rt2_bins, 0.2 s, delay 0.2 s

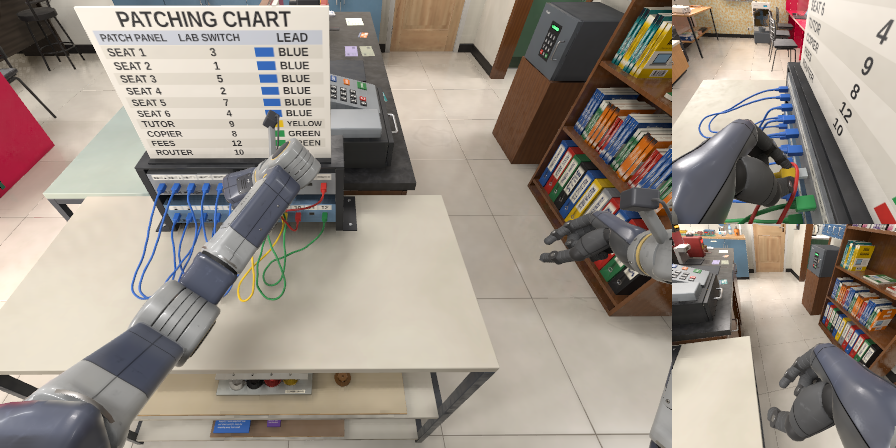R 458 -367 1061, 28 45 -85, 85 -53 0, 15, tips 15 26 124, 15 68 126, 6 43 74, -10 40 66, -21 39 60. L 678 201 1000, 61 9 -79, 20 -98 4, 2, tips 13 -35 125, 16 -59 126, 7 -46 62, -10 -44 56, -22 -42 51. Base. Head 0 47. Camera 113 -1 1493, 68 0 -73, 0 -100 0

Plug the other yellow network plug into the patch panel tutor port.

0 128 128 128 128 128 128 214 128 128 128 128 128 128 128 128 128 128 128 128 128 128 128 128 128 128 128 128 128 255 128 126 127 129 130 126 128 128 128 128 128 128 128 128 128 128 128 128 128 128
